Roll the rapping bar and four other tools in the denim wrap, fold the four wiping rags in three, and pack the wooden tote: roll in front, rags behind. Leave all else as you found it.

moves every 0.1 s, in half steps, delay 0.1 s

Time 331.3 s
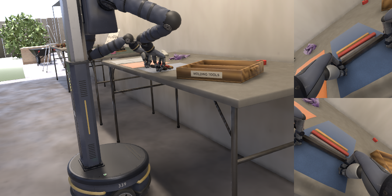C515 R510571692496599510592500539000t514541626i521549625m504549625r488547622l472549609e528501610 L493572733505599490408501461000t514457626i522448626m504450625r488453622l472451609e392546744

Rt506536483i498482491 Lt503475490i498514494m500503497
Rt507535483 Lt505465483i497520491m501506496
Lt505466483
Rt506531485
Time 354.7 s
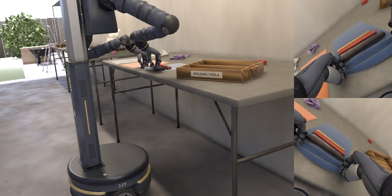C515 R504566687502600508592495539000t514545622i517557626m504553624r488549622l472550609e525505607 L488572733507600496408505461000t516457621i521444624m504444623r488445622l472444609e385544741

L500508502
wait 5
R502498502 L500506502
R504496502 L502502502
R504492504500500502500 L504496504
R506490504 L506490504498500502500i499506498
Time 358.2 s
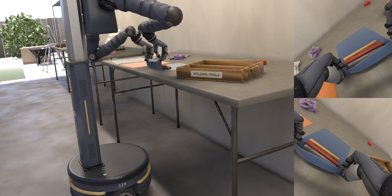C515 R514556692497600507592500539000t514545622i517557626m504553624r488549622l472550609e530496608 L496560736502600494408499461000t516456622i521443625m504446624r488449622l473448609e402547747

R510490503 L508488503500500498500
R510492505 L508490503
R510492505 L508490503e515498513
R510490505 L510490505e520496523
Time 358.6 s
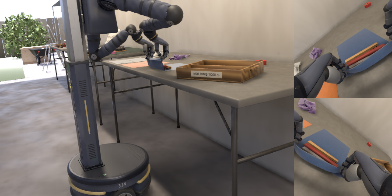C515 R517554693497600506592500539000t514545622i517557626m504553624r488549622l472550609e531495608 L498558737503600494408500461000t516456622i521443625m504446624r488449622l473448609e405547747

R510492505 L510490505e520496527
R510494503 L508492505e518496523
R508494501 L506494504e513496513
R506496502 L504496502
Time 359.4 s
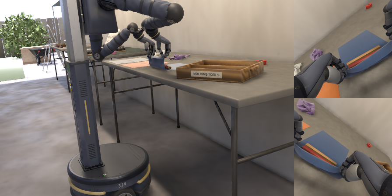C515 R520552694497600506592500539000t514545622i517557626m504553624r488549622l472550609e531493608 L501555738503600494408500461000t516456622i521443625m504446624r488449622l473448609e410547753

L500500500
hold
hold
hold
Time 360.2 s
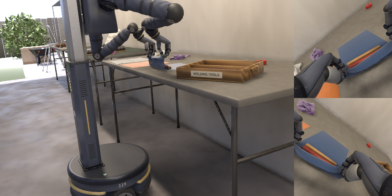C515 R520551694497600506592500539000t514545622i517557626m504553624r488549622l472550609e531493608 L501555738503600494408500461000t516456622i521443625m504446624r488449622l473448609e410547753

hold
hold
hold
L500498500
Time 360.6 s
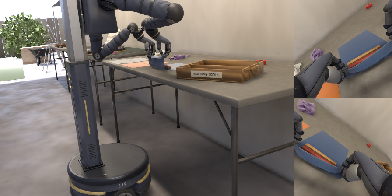C515 R520551694497600506592500539000t514545622i517557626m504553624r488549622l472550609e531493608 L501555738503600494408500461000t516456622i521443625m504446624r488449622l473448609e410547753

R500498500
R502494500 L502494500
R504492502 L504492500
R504492502 L504492502
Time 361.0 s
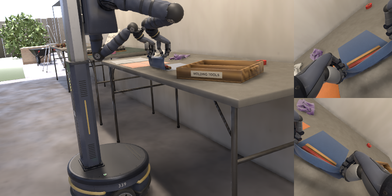C515 R520551694497600506592500539000t514545622i517557626m504553624r488549622l472550609e531492608 L501555738503600494408500461000t516456622i521443625m504446624r488449622l473448609e410547753

R504492502 L504492502
R502490500 L504490502
R502490500 L504490502
R502490500 L504490502
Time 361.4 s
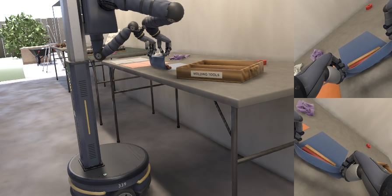C515 R520549694497600506592500539000t514545622i517557626m504553624r488549622l472550609e532491608 L502553739503600494408500461000t516456622i521443625m504446624r488449622l473448609e412547753

R502490500 L504490502
R502490502498500500500 L502492502
R502490502 L502494502
R502492502 L502494502
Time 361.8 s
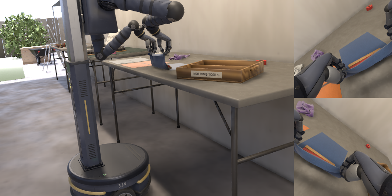C515 R521547695497600506592500539000t514545622i517557626m504553624r488549622l472550609e532491608 L503551739503600494408500461000t516456622i521443625m504446624r488449622l473448609e414546753

R502494500
hold
L500498498
hold
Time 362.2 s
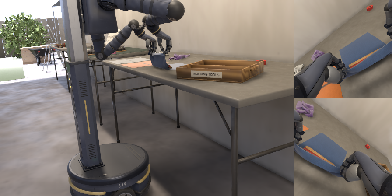C515 R521546695497600506592500539000t514545622i517557626m504553624r488549622l472550609e532490608 L503550739503600494408500461000t516456622i521443625m504446624r488449622l473448609e415546753

hold
hold
hold
hold
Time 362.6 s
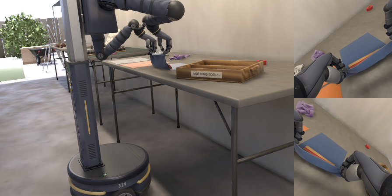C515 R521546695497600506592500539000t514545622i517557626m504553624r488549622l472550609e532490608 L503550739503600494408500461000t516456622i521443625m504446624r488449622l473448609e415546753

hold
hold
hold
hold
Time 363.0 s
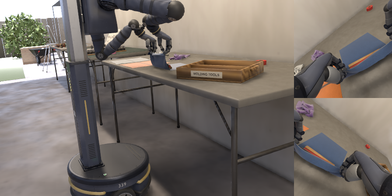C515 R521546695497600506592500539000t514545622i517557626m504553624r488549622l472550609e532490608 L503550739503600494408500461000t516456622i521443625m504446624r488449622l473448609e415546753

hold
R502500502 L502500502500502502500
R506502504500500502500e504490502 L504502504
R512502505500500504500e504490502 L508502503498500504500e513496511
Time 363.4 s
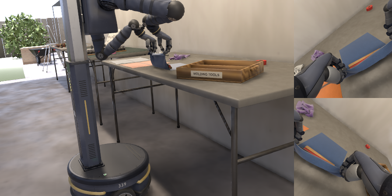C515 R522546695497600506592500539000t514545622i517557626m504553624r488549622l472550609e532490608 L503550739502600494408500461000t516456622i521443625m504446624r488449622l473448609e415546753

R517504507498500504500 L512504505496500504500e517494519
R521506509498500504500 L515504507496500504500e522492520
R523506508498500506500 L515504507498500506500e522492520
R523506508498500506500 L515504507498500506500e521494513
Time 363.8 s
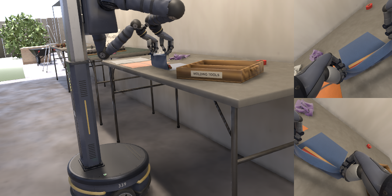C515 R525547696494600505592504539000t514545622i517557626m504553624r488549622l472550609e533488608 L505551740499600492408496462000t516456622i521443625m504446624r488449622l473448609e419545756

R523508508496500506500 L515506507498500506500e518496505
R519512509496500506500 L512508505496500506500e516498501
R517516507498500506500 L512508505496500506500
R515520507498500506500 L510512505496500506500
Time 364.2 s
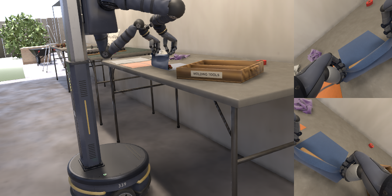C515 R529549698489599503592509539000t514545622i517557626m504553624r488549622l472550609e533487609 L508552741495599490408491462000t516456622i521443625m504446624r488449622l473448609e423544758

R515520507496500506500 L510512505498500506500
R513520507496500506500 L510512503498500506500
R515518507496500506500r500499500 L512512505496500506500
R512520505498500506500 L512512505496500506500e515494509
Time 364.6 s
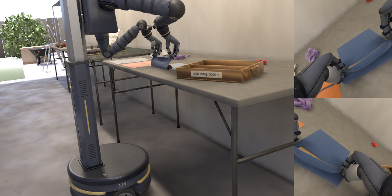C515 R532553699485599501591514539000t515545622i517557626m504553624r488549622l472550609e534489611 L510555742490599488409486462000t516456622i521443625m504446624r488449622l473448609e426544758

R512520505498500506500 L510514505498500506500e513492517
R508522503496500506500 L506516504498500506500e509492517
R506524502496500506500 L504516502496500506500e507494516
R504526500498500506500 L504516502496500506500e507496510
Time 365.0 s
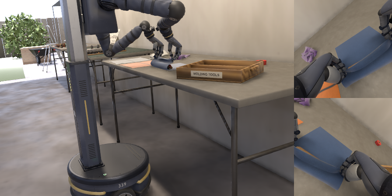C515 R534558700480598499590519538000t515545622i517557626m504553624r488548622l472550609e534490612 L512558743485598487409481462000t516456622i521443625m504446624r488449622l473448609e428542761

R504526502498500506500 L504516502498500506500
R506522502498500504500 L504516502498500506500
R506520502498500504500 L504514502498500504500
R504514502498500504500 L504510502498500504500
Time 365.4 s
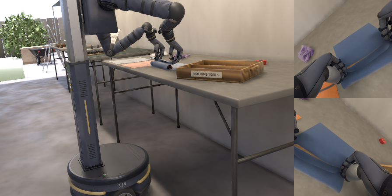C515 R535563701475597497589524538000t515545622i517557626m504553624r488548622l472550609e533492613 L513561743480597485410476463000t516456622i521443625m504446624r488449622l473448609e430542762

R502508502 L502506500
R500504500
hold
L500500500
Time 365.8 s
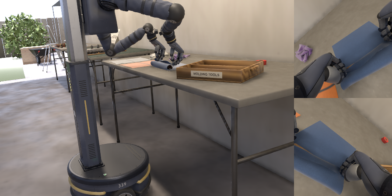C515 R536565701474596496589526538000t515545622i517557626m504553624r488548622l472550609e533493614 L513563744478596484411474463000t516456622i521443625m504446624r488449622l473448609e430542761

hold
hold
R502502500 L502502500t502486495i499511496m500504499
R502504500 L502504500t503478489i499516493m500506497
R502506500 L504506500t503477488i499517493r500501500
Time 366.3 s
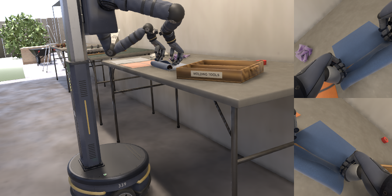C515 R536566701474596497589526538000t515545622i517557626m504553624r488548622l472550609e533493614 L514563744479596484411474463000t516456622i521443625m504446624r488449622l473448609e430542761

R502508502t504522489 L504506502i498517493m501507497
R502508504t503516493i503484494m500495498r500502500l500502500 L504506504t501484493i497513495m501504498r499500500l500499500
R504506504t501501499i504493497m500502499r500507500l500507500 L506506504500498498500t500499499i498504498m500498500r499494500l500495500
R506502502500502498500t500489502i503502499m500507500r500509500l500510500 L506504504t499509502i500498500m500494501r500493500l499492500
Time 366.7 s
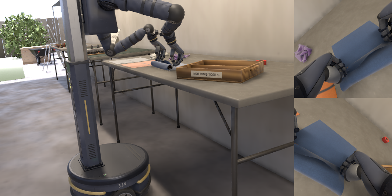C515 R536567701474596497589526538000t515545622i518557626m504553625r488548622l472550609e533493615 L514565744478596484411474463000t516455622i521443626m504447624r488449622l473447609e431542761

R508500501500502496500t499489503m500506501 L506502504500500498500t499511503i500497500m500494501r500492500l500492500
R508500503502500496500t499483503i501510500m500510502r500508500l500507500 L508500503502500496500t500516502i500493500m500492501r500492500l500494500
R508500503t500492501i501506501m500505501r500507500l500506500 L508500503502500496500t500508501i500496500m500496500r500495500l500495500
R508500503502500496500t500491500i500509500m500508500r500511500l500510500 L506500504502500496500t500508500i500493500m500493500r500492500l500492500
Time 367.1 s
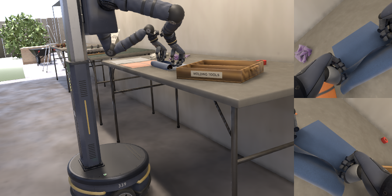C515 R538567702476597497590524538012t515534625i521560625m504560625r488558622l472561609e533494615 L516565745481597484411476462011t515466624i521440625m504440625r487440622l472439609e431542761

R508500503502500496500t500499499i500502500m500502499r500505500l500505500 L506498504t500502500i500497500m500497500r500496500l500495500
R504500504502500496500t500495500i500505500m500506500r500507500l500507500 L506498504502500498500t500506500i500494500m500494500r500493500l500493500
R502496504502500496500t500497500i500502500m500503500r500503500l500503500e502494502 L506498502502500496500t500503500i500497500m500497500r500497500l500497500
R502492502502500496500t500495500i500504500m500505500r500505500l500505500 L504496502502500496500t500505500i500495500m500495500r500495500l500495500
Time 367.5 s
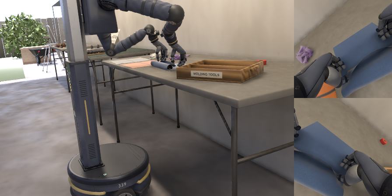C515 R540568702478598498590521538025t515527624i521567625m504567625r488567622l472569609e533494615 L518565746483597485410478462024t515473624i521434625m504434625r487433622l472431609e431542761

R502490500502500496500 L502494500502500496500
R502492500502500496500t500497500i500503500m500503500r500503500l500503500 L502492500502500496500t500503500i500497500m500497500r500497500l500496500
R502490500t500497500i500503500m500503500r500503500l500503500 L502492500502500496500t500503500i500497500m500497500r500497500l500497500
R502490500502500496500m500502500r500502500 L502492502502500496500
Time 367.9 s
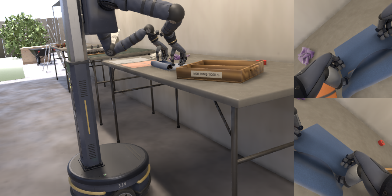C515 R540566703481598499591518538034t515522624i521571625m504572625r488572622l472574609e533493615 L519564746486598486409481462034t515477624i521429625m504429625r487428622l472426609e431541762

R500490500502500496500t500498500i500502500m500502500r500502500l500502500 L502492502502500496500t500503500i500498500m500498500r500498500l500498500
R500492500 L502492502502500496500
R500492502502500498500 L502494500502500496500i500499500
L502496500
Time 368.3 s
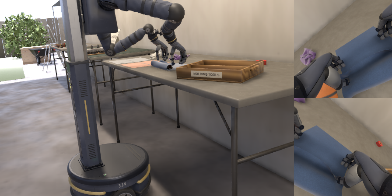C515 R541564703483599500591515538039t515520624i521574625m504574625r488575622l472576609e533492614 L519562746489599488409485462039t515480624i521426625m504426625r487426622l472424610e430541762

hold
hold
hold
hold
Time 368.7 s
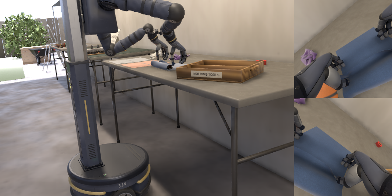C515 R541563703484599501591514538039t515520624i521574625m504575625r487575622l472577609e533492614 L520562746490599488409486461040t515481624i521426625m504426625r487425622l472423610e430541762

hold
R496496502502498498500t500498500i500501500m500501500r500501500l501501500 L500498496498502496500i500499500m500499500r500499500l500499500
R490492505506494496500t500496500i500504500m500503500r500503500l501504500 L499494488497506492500t500503500i500496500m500496500r500496500l500496500
R480486507512490495500r500503500 L498488478495510488500
R471480508518486493500t500497500i500504500m500503500r500503500l500503500 L498482468493514482500t500504500i500497500m500497500r500497500l500497500
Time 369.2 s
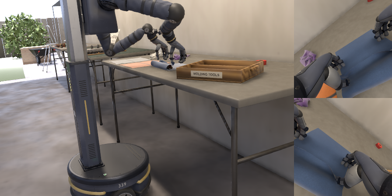C515 R539562704486599503590511541044t515517624i521576625m504576625r487577622l473579609e533492614 L520561744493599487407489464044t515482624i521423625m504424625r487423622l472421610e429542762

R465476509521484490500t500495500i500504500m500504500r500504500l500504500 L493482464492516478500t501505500i500496500m500496500r500496500l500496500
R462478507519484491500t501496500 L489484465494516478500i500497500
R460486503515488491500t501492500i500507500m500508500r500508500l500505500 L482492467497512482500t500508500i500492500m500492500r500492500l501494500
R460496495511492489500t500497500i500503500m500503500r500503500l500503500e489512481 L472498474499508484500t500503500i500497500m500497500r500497500l501497500
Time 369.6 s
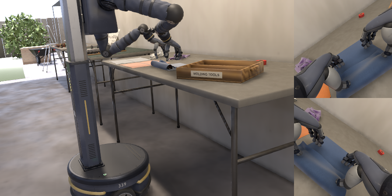C515 R532558706492598516585499552053t515513624i521581625m504581625r487581622l473584609e531494608 L519557737506598483403502475053t515487624i521419625m504419625r487419622l472416610e423543761

R461504489509496489500t500491500i500510500m500510500r500510500l500509498e489514485 L466506480501504488500t500510500i500491500m500490500r500490500l500492498
R467510486505498490500t500497500i500503500m500503500r500503500l500504500 L467512484503502490500t500503500i500497500m500497500r500497500l500497499
R477518490503500492500t500493500i500507500m500507500r500507500l500504499 L477518490503500492500t500507500i500493500m500493500r500493500l500496499
R488524495504500494500l500503499 L488522495503500492500l500498500
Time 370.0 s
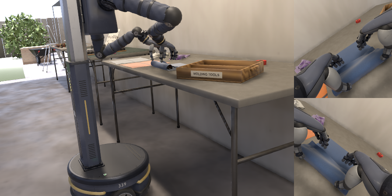C515 R525559704499598521583489554068t515506624i521588626m504589625r487589622l472592608e529497604 L512559733514598484403510478068t515495625i521412626m504411625r487411622l472409608e413545761

R494528498504500494500t500496500 L494528498502500494500l500498499
R496528498502500494500t500499500i499500500m500501500r500501500l500503499 L496530500502500496500t500501500i500499500m500499500l500498499
R498526498 L498526500l500498499
R498524500t500502500i500498500m500498500r500498500l500499501 L500524500t500498500i500502500m500502500r500502500l500498499
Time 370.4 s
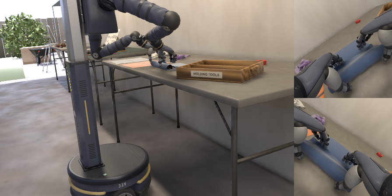C515 R524565704503597523583485554075t515502624i521592626m504592625r487593622l472594608e526501604 L511565733518597485403515478076t515498625i521408626m504408625r487407622l473410609e406545760

R500522500500500502500t500504500m500499500 L502520500498500502500t500496500m500501500r500506500l499501500
R502518500498500506500t500502500i500498500m500498500r500498500l500499501 L502518500498500504500t500498500i500502500m500502500r500502500l499498500
R502512500t500504500 L502512500498500504500t500497500r500505500l499501500
R500506500498500504500t500499500 L500506500498500504500t500493500i500504500m500503500
